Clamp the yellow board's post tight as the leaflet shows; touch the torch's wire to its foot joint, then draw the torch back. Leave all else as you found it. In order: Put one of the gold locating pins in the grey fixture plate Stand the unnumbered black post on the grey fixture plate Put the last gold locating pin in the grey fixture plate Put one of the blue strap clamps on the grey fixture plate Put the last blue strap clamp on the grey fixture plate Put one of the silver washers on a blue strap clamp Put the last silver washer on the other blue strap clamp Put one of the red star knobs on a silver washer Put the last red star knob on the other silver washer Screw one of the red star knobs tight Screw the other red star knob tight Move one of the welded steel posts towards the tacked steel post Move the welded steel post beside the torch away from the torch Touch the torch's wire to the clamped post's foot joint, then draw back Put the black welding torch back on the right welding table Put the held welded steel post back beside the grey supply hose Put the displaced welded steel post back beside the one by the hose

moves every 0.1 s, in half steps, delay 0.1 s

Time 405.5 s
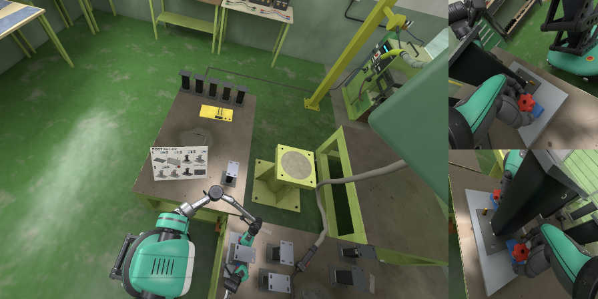C558 R570855243500600499575501566035t515511624i515580625m507543570r490541561l479539556e507809154 L578854285500600501536500593035t515488624i515419625m507457570r490459561l478460556e520798354

R499500498503398500500t500501500m500501503r500500502 L501498502499396498500t500499500r500500502l501500502
R497498500501400502500r500500502l500500502 L500498500499400498500r500500502l501500501
R498500501501404502500r500500502 L500498500497404500500m500500501r500500502
R498498504500406500500 L502498499499406498500r500500501l500501501e466482524
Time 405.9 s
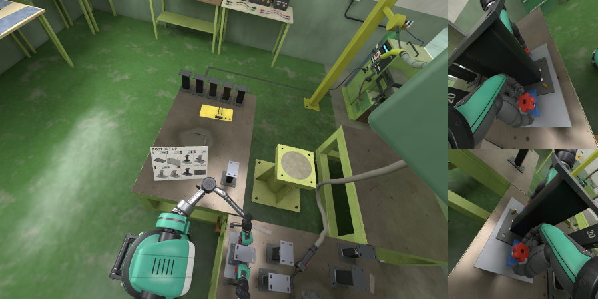C558 R569855242500600500515500599035t515512624i515580625m507544574r490541564l478539559e511813161 L578855285500600501468499595034t515487624i515419625m506457574r490459564l478460558e509796364

R498500501500410500500r500499501 L500498500499410498500r500501501
R497498500500414500500r500499501 L499498498499414498500
R499500498500422500500 L500498500499420498500l501500501
R500498500500432500500e524480571 L503498500500430500500
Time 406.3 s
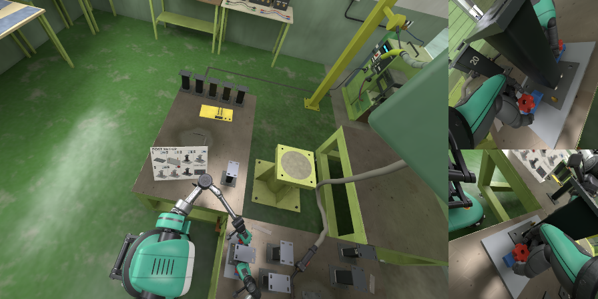C558 R569855242500600500462500593035t515512624i515580625m507544574r490540566l478539560e516814172 L578855286500600500423500564034t515487624i515419625m506457574r490460566l478461559e506794366

R500498500500458500500 L500498500500456500500
R500498500 L500498500
hold
R499500498499500498500
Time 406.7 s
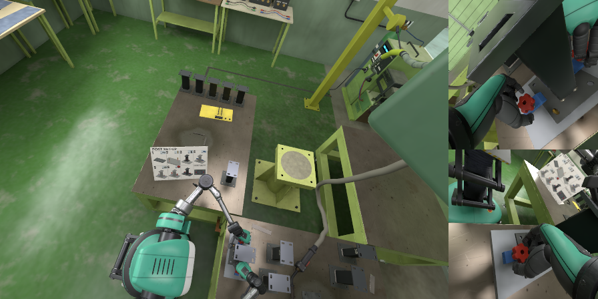C558 R569855243500600501435499576035t515512624i515580625m507544574r490540566l478539560e519811182 L578854286500600499407500536034t515487624i515419625m506457574r490460566l479461560e508793365

R500500500
Rt500506500i500494500 Lt500494500i500506500
R500500500498502501500t500511500i500489500 L499500498500502500500t500489500i500511500
R500498500500504500500t500512500i500489500 L499500498500504500500t500488500i500511500
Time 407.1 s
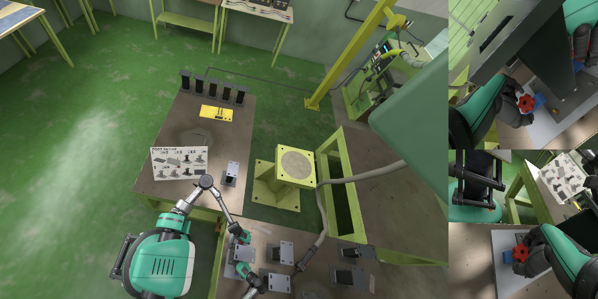C558 R569855243500600500435500576033t515513624i515579625m507544574r490540566l478539560e519811182 L578854286500600500407500536032t515486624i515420625m506457574r490460566l479461560e508793365

R500498500500508500500t500504500i500497500m500500499 L500500500500508500500t500496500i500504500m500500499
R500498500500514500500t501507499i501495499m500500497r500500498l501501498 L500498500500514500500t501493499i501505499m500500497r500499498l500500498
R498500501500524500500t501510498i501492498r500500497 L500498500500524500500t501488497i501509497r500500497
R498500501500542500500m500500497l501501497 L500498500500544500500t501491498i501507498m500500497l501500497
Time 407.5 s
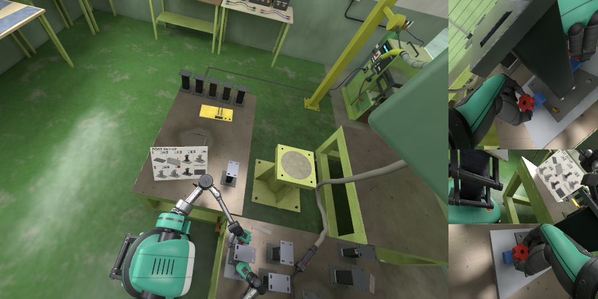C558 R569855242500600500441500580020t515522624i516569625m507544572r490540565l479539559e518812179 L578854285500600500410500543019t515479624i516431625m506457572r490459565l479461559e507794365

R499500498500566500500t501511498i500493499m500500497r500500497 L500498500500566500500t501487497i501510498m500500497r500500497e495500503
R499498498500582500500t502513497i501491498m500500497r500500497l500500498 L500498500500580500500t500488498m500500497r500500497l501499498
R499498498502588499500t502514497i501489498m500500497r500500497l500500498e465500419 L499498498499586498500t500487498i501511498m500500497l500500498
R500500500502588499500m500500497r500500497l500500498 L499498498499590498500t499487497m500500497r500500497l500500498
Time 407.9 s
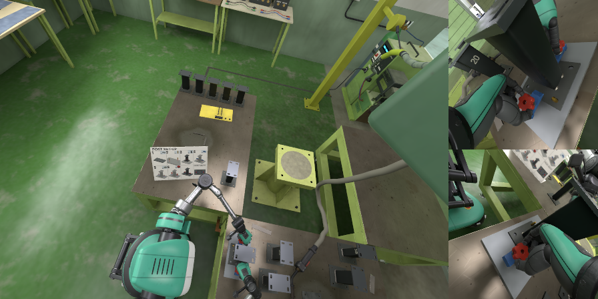C558 R569855242500600499482501598018t514523624i515569625m507544569r490540561l479540556e513814165 L578854286500600500438500578018t516477624i515432625m506457569r490460561l479460556e507795365

R500500500500594500500m500500497l500501498 L500498500500596500500m500500497l500500498
R500500500500600500500m500500497r500501497l500501498 L500498500500602500500t499487497i502511497m500500497r500499497l500499498e553508457
R502500499502604499500 L499500498498606501500
R500500497502602499500t503513497m500501497l500501498e491468480 L497500500500606500500i502512497m500499498r500499498l500499498
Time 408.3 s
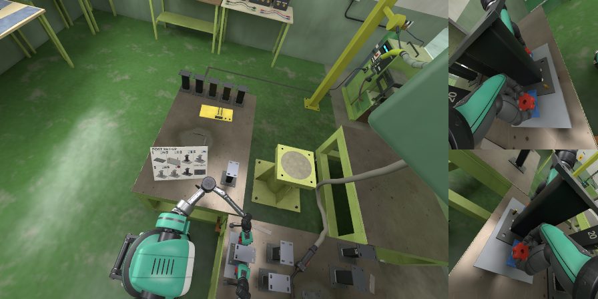C558 R569855243500600499546501589018t514523624i515569625m507544565r490541558l478541553e508810154 L578854285501600500500500600017t516477624i515432625m506457565r490459558l479460553e516797358

R500500497500602500500r500501499 L497500500501604502500
R500500500500602500500 L497500500501604502500e562504419
R500500500500594500500 L497500500501594502500m500499499r500499499l500499499
R500498500500578500500t502512498r499501499l500500499 L498500501503578500500
